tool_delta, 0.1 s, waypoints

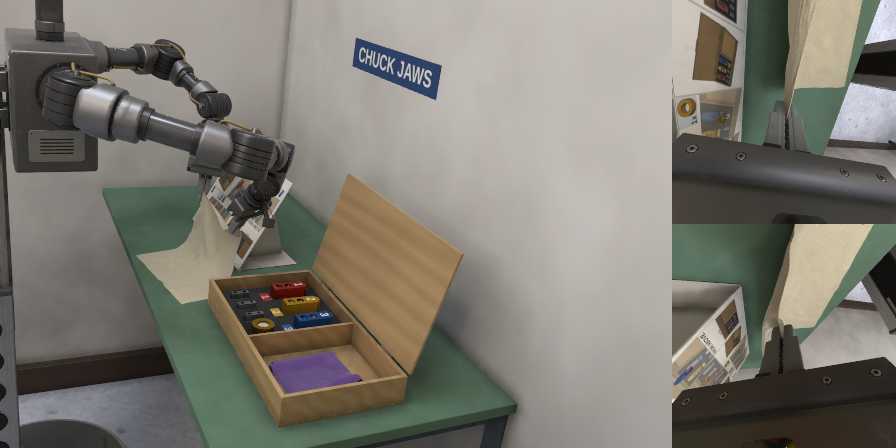R -196 704 1742, -43 83 34, -62 0 -78, 2. L -331 721 2002, -9 95 -29, -89 -21 -41, 2. Base. Camera 880, 4 35 93, 99 -12 0

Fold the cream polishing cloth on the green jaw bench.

R481520492502502502498 L502529485505499501498 B500500500
